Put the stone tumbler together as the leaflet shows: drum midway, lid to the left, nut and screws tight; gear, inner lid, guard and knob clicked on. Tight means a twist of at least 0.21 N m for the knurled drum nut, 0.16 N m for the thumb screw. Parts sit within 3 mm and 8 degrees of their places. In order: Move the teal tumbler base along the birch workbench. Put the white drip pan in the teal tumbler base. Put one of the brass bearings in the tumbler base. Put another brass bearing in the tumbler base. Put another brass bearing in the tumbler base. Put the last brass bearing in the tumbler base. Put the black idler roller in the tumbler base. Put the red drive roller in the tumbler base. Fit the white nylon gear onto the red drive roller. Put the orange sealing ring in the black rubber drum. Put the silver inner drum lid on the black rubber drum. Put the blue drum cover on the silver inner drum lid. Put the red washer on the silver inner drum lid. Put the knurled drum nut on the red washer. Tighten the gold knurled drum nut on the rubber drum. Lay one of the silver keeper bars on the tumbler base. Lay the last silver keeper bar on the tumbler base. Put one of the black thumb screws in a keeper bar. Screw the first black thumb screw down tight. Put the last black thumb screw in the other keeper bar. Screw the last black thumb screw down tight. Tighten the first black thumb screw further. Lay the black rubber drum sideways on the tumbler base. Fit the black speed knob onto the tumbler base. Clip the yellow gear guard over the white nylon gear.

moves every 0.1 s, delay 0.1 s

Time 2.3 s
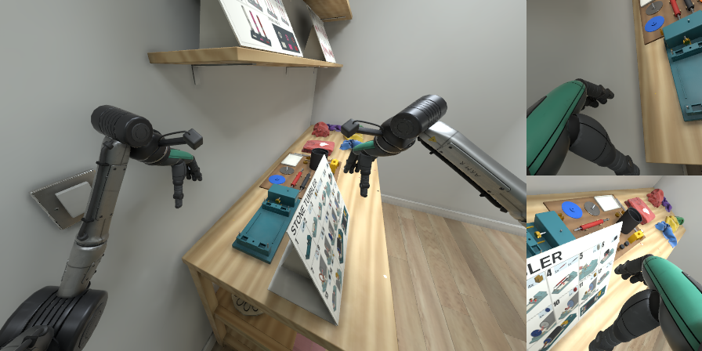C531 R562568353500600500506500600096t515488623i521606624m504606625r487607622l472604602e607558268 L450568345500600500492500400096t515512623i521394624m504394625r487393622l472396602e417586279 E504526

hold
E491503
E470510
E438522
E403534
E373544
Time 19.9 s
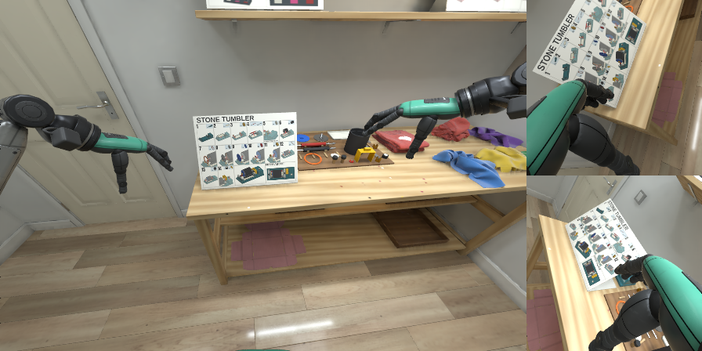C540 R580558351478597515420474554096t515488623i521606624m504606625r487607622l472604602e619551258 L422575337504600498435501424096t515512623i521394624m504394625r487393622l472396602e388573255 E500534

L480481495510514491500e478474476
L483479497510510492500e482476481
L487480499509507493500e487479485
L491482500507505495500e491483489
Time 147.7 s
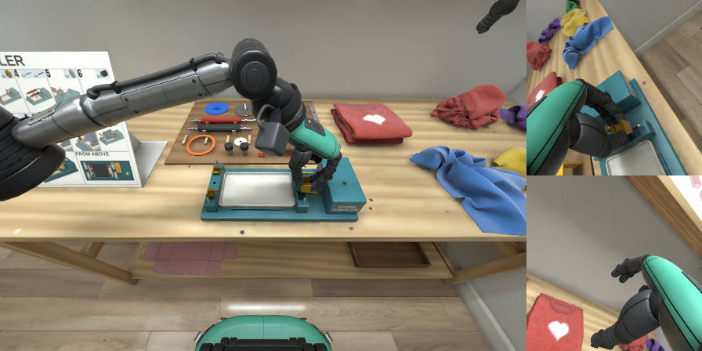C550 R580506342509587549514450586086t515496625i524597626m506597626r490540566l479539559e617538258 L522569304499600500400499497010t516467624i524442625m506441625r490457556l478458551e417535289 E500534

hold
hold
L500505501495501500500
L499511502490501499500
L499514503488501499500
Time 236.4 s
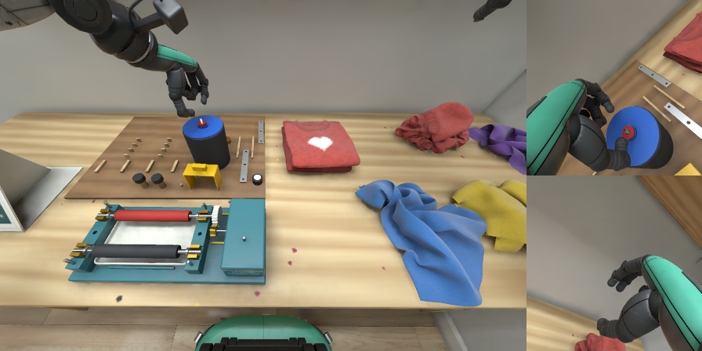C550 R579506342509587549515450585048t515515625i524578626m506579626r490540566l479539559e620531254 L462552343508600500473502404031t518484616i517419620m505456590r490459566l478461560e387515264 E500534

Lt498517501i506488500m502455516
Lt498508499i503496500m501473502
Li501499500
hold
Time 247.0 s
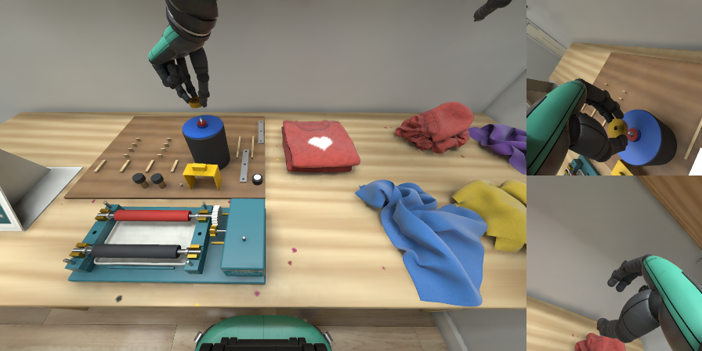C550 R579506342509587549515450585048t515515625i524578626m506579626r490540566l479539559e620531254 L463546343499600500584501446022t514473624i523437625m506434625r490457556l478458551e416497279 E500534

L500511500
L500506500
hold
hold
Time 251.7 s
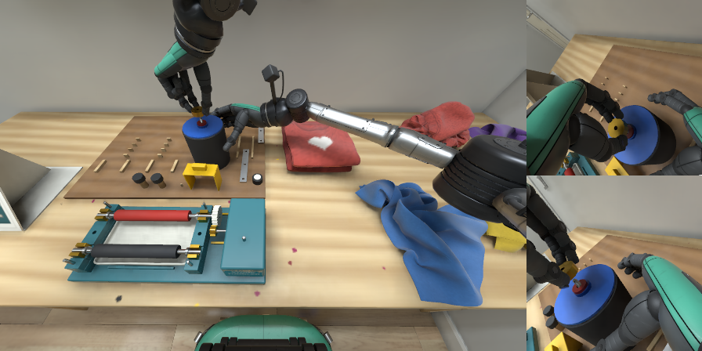C550 R466572345423545455449500586096t515479618i521615619m504615619r488615617l472612596e578547288 L463551343499600499587500450022t514473624i523437625m506434625r490457556l478458551e417498280 E500534

R489506493t500498499
R492504495t500508503i500499500m500499500
R494502496t500523507i499491502m500495500r500496502l500497503
R497501498t500501500i500497502m500496503r500495503l500494505
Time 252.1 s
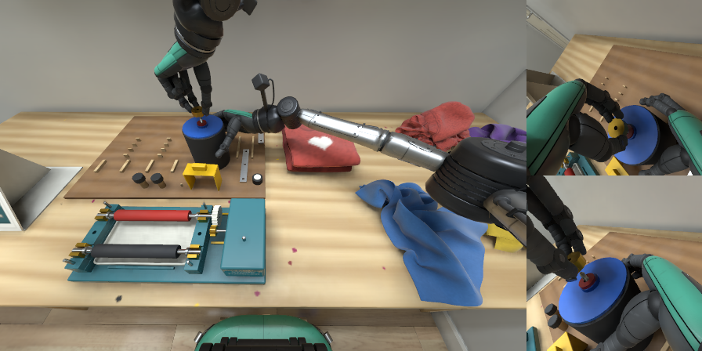C550 R462574342423545455449500586096t515482620i521612620m504613620r488615617l472612597e576548288 L463551343499600499587500450022t514473624i523437625m506434625r490457556l478458551e417498280 E500534

R499501499t500495499i500502501m500499503 Lt502486496
Rt500490496i500502500m500499502r500496503l500495503
Rt500495498i500496503m500495503r500495502l500495503
Rr500494501
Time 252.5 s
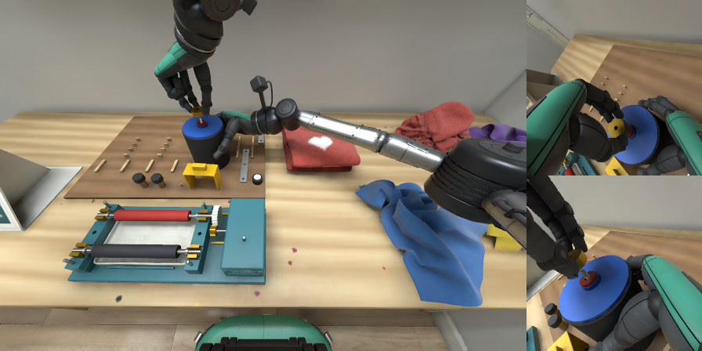C550 R461575342423545455449500586096t515479618i521610622m504609624r488608621l472604603e576548289 L463551343499600499587500450022t515473624i523437625m506434625r490457556l478458551e417498280 E500534

Rt500499499i500495502m500495501r500495500l500499501
Ri500497501m500494500r500495500l500499500
Ri500501500r500494500
Rt500499500m500494500r500494500l501496502
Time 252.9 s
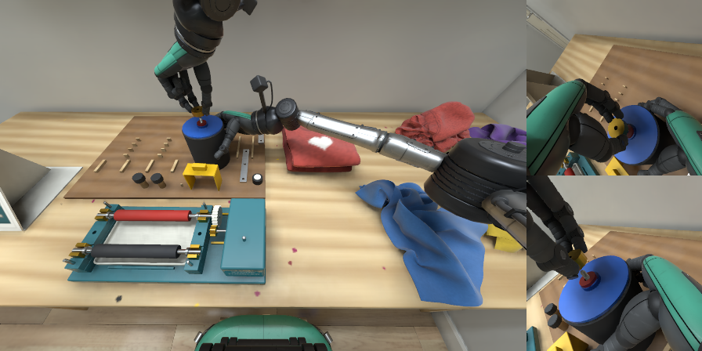C550 R461575342423545455449500586096t515478617i521606624m504603625r488601621l472601604e576548289 L463551343499600499587500450022t515473624i523437625m506434625r490457556l478458551e417498280 E500534

Rm500495500r500494500l500495503
Rm500495500r500499500l500495502
Rt500514505i500490504l500502499
Rt500532507i499481505m500491500
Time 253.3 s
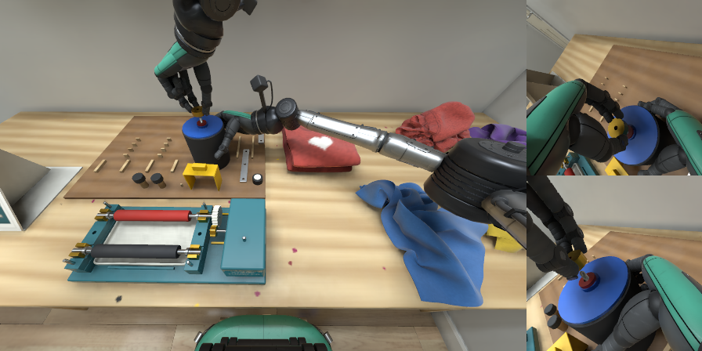C550 R461575342423545455449500586096t515478618i521608623m504599625r488598621l472594607e576548288 L463551343499600499587500450022t515473624i523437625m506434625r490457556l478458551e417498280 E500534

Rt502547505i499472505m500486500r500497501
Rt502542502m500486500
Rt501546501i500472503m500481499r500492501l500498501
Rr500493501l500496502
L500501499501500500500
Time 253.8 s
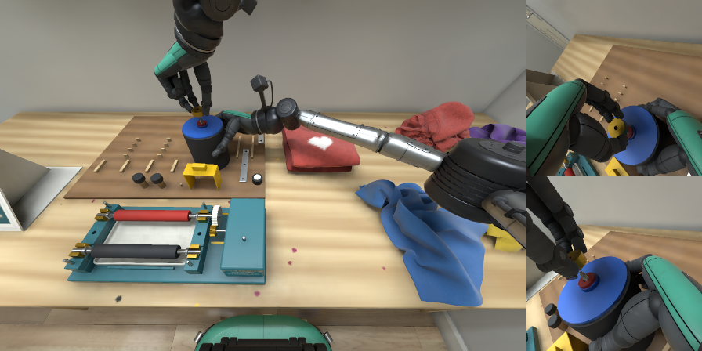C550 R461575342423545455449500586095t515488622i520599626m504597625r488596622l472597606e576548288 L463551343499600499587500450022t515473624i523437625m506434625r490457556l478458551e417498280 E500534

Ri500476503 L500504499
L500506499501500499500
L499506499
L499505499
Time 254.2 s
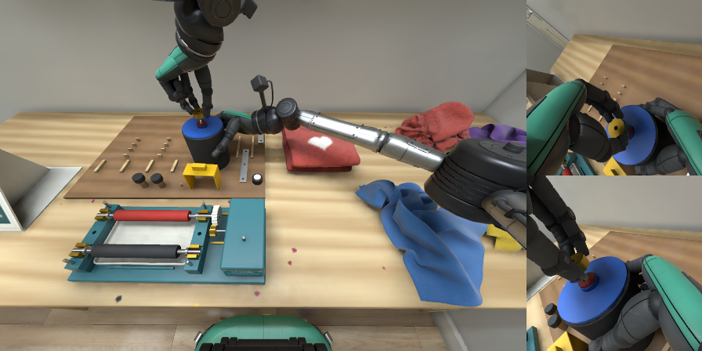C550 R462575342423545455449500586096t516489623i521601626m504598625r487597622l472594607e576548288 L463553343500600500587500450022t515473624i523437625m506434625r490457556l478458551e416499280 E500534

L500504500
L500504500
Rt500544500i500472503m501480499r500494500 L500505500
L500505500
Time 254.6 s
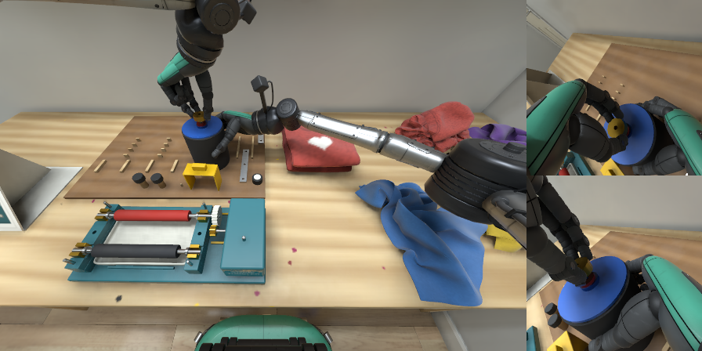C550 R462575342423545455449500586096t516489623i521601625m504598625r487597622l472594607e576548289 L463555343500600500587500450022t515473624i523437625m506434625r490457556l478458551e415499280 E500534

hold
hold
Rt499544500r500492501 L500499498
L499499496500502500500
L499499496500512500500
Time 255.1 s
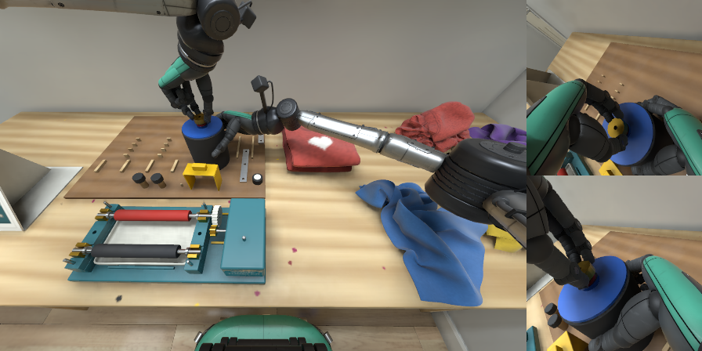C550 R462575342423545455449500586095t516489623i521600626m504598625r487597622l472594607e576548288 L463556343500600500587500450022t515473624i523437625m506434625r490457556l478458551e415500280 E500534

L499500498499525500500t500487496i499508497m501508497e479499488
Rt498543500m500479499r501493501 L499500498499540499500
L499500498500552499500
L499499498500559499500e454516472
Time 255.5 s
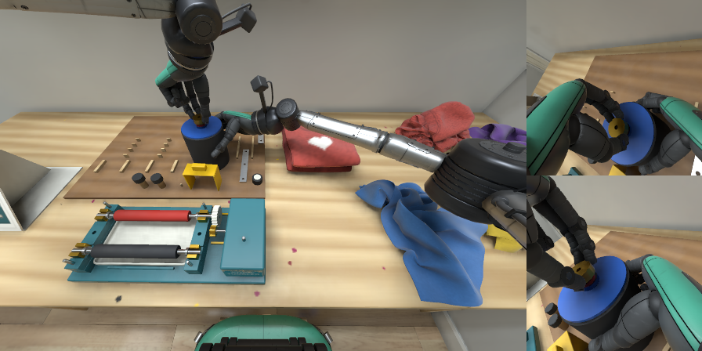C550 R461575342423545455449500586095t516489623i521600626m504598625r488597622l472594607e576548288 L462556342500600499560499420022t516473624i524437625m507434625r490457556l478458551e403502274 E500534

L499500499500560500500t498486497
L500500499501559500500
L500500499501558499500e473521480
L499500499500556499500
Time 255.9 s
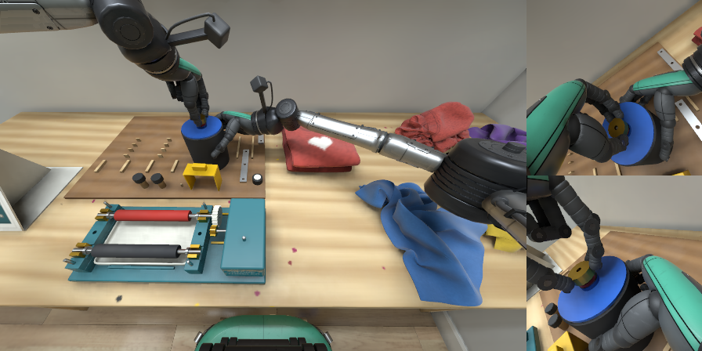C550 R461575342423545455449500586095t516489623i521600626m504598625r488597622l472594607e576548289 L463556342500600499492499400022t515473624i524437625m507434625r490457556l478458551e392508266 E500534

L499500500500554499500
Rt497542500 L499500500500554499500e499525508
Re501496501 L499500501501556499500
L499500501500558499500
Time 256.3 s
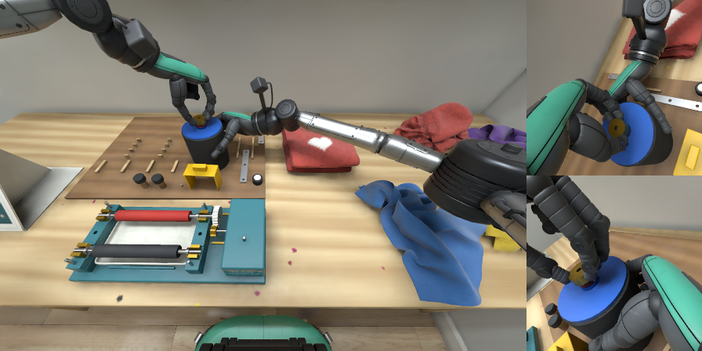C550 R461575342423545455449500586095t516489623i521600626m504599625r488597622l472594607e576548289 L463556342499600499420499440022t515473624i524438625m507434625r490457556l478458551e389518267 E500534

L499499501500560499500
L500499501500555498500
L501499501500543498500
L501501500500524499500t500493498i499503499m500504499
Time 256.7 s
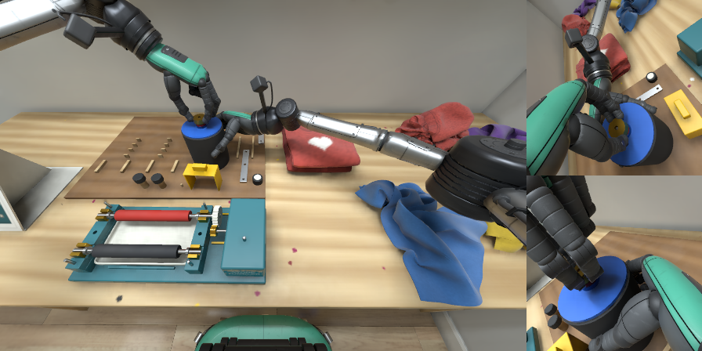C550 R461575342423545455449500586095t516489623i521601625m504599625r488597622l472594607e576547289 L462556342500600500401500513022t515473625i524438625m507434625r490457556l478458551e400522278 E500534

L501503500500502500500t499500500i500500501m499500500
Rt496541500 L500503500500489500500t499501500i500499500m500499500
L500503500500487500500t499501500i500498500m500498500
L500502500500479500500t500501500i500498499m501497500e484496486
